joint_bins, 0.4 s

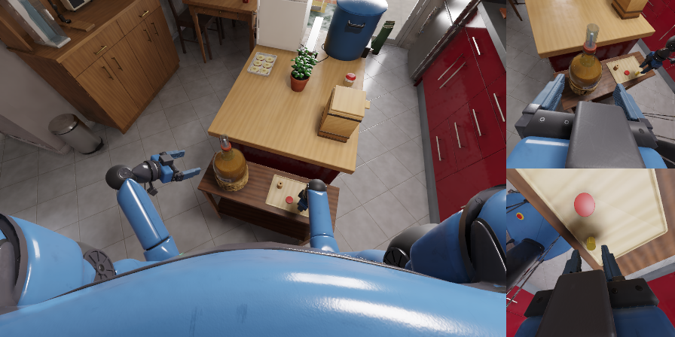R joints 10 -5 80 0 -76 -54, 381 -269 807, -1 1 -100, 69 -72 -1, 40. L joints 29 -5 121 54 -96 -62, 469 224 1124, 53 -63 -57, -77 -64 0, 94. Torso joints 845. Camera 95 -3 1752, 47 -2 -88, -4 -100 0

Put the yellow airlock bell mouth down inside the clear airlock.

129 129 120 128 134 127 108 128 128 128 128 128 128 255 128
